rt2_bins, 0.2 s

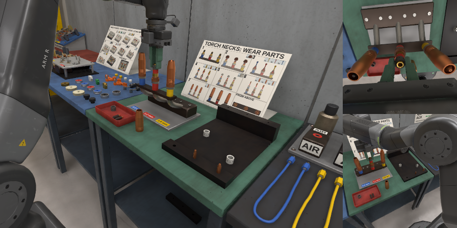R 643 160 205, 0 0 -100, -13 -99 0, 20. Base. Camera 56 -346 390, 73 52 -45, 60 -80 5

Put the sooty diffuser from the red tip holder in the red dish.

0 128 128 139 129 129 128 232 128 128 128
